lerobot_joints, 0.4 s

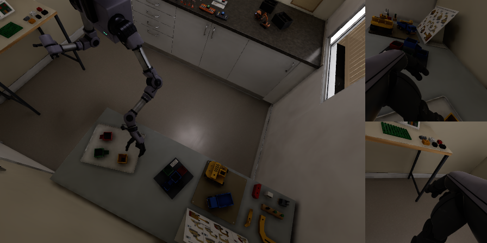R joints -3 2 114 -40 -115 104, 332 -392 90, 15 -8 -99, -45 -89 0, 96, tips 15 -12 123, 26 105 124, 5 106 125, -16 106 122, -40 102 103. L joints -7 40 83 -24 -56 152, 464 672 104, 76 27 -59, 32 -95 -2, 78, tips 15 0 124, 25 -94 125, 5 -93 125, -11 -40 66, -27 -38 59. Torso joints 602. Base. Camera 595 987 1252, -41 -18 -90, -64 76 14
{"right_j1.pos": -3.1, "right_j2.pos": 1.6, "right_j3.pos": 114.1, "right_j4.pos": -39.8, "right_j5.pos": -115.2, "right_j6.pos": 103.7, "right_grip.pos": 100, "right_thumb_x.pos": 15.0, "right_thumb_y.pos": -12.1, "right_thumb_z.pos": 123.1, "right_index_x.pos": 25.9, "right_index_y.pos": 105.4, "right_index_z.pos": 124.4, "right_middle_x.pos": 5.0, "right_middle_y.pos": 106.3, "right_middle_z.pos": 125.3, "right_ring_x.pos": -16.1, "right_ring_y.pos": 106.2, "right_ring_z.pos": 121.7, "right_little_x.pos": -39.7, "right_little_y.pos": 102.0, "right_little_z.pos": 103.2, "left_j1.pos": -7.1, "left_j2.pos": 40.2, "left_j3.pos": 82.8, "left_j4.pos": -24.2, "left_j5.pos": -55.6, "left_j6.pos": 151.7, "left_grip.pos": 81, "left_thumb_x.pos": 15.4, "left_thumb_y.pos": -0.4, "left_thumb_z.pos": 124.1, "left_index_x.pos": 24.8, "left_index_y.pos": -93.5, "left_index_z.pos": 125.4, "left_middle_x.pos": 5.0, "left_middle_y.pos": -93.3, "left_middle_z.pos": 125.1, "left_ring_x.pos": -11.3, "left_ring_y.pos": -40.1, "left_ring_z.pos": 65.9, "left_little_x.pos": -27.1, "left_little_y.pos": -37.7, "left_little_z.pos": 59.4, "t1.pos": 601.8, "forward.pos": 0.0, "left.pos": 0.0, "turn_left.pos": 0.0}

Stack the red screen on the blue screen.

{"right_j1.pos": -3.1, "right_j2.pos": 1.7, "right_j3.pos": 114.1, "right_j4.pos": -39.6, "right_j5.pos": -115.2, "right_j6.pos": 103.7, "right_grip.pos": 100, "right_thumb_x.pos": 15.0, "right_thumb_y.pos": -12.0, "right_thumb_z.pos": 123.1, "right_index_x.pos": 25.9, "right_index_y.pos": 105.4, "right_index_z.pos": 124.4, "right_middle_x.pos": 5.0, "right_middle_y.pos": 106.3, "right_middle_z.pos": 125.3, "right_ring_x.pos": -16.1, "right_ring_y.pos": 106.2, "right_ring_z.pos": 121.8, "right_little_x.pos": -39.7, "right_little_y.pos": 102.0, "right_little_z.pos": 103.2, "left_j1.pos": -2.8, "left_j2.pos": 23.2, "left_j3.pos": 89.3, "left_j4.pos": -38.7, "left_j5.pos": -71.3, "left_j6.pos": 149.2, "left_grip.pos": 81, "left_thumb_x.pos": 15.3, "left_thumb_y.pos": -0.6, "left_thumb_z.pos": 124.2, "left_index_x.pos": 24.6, "left_index_y.pos": -94.1, "left_index_z.pos": 125.5, "left_middle_x.pos": 5.0, "left_middle_y.pos": -93.2, "left_middle_z.pos": 125.1, "left_ring_x.pos": -11.4, "left_ring_y.pos": -40.0, "left_ring_z.pos": 66.0, "left_little_x.pos": -27.3, "left_little_y.pos": -37.6, "left_little_z.pos": 59.4, "t1.pos": 601.8, "forward.pos": 0.0, "left.pos": 0.0, "turn_left.pos": 0.0}
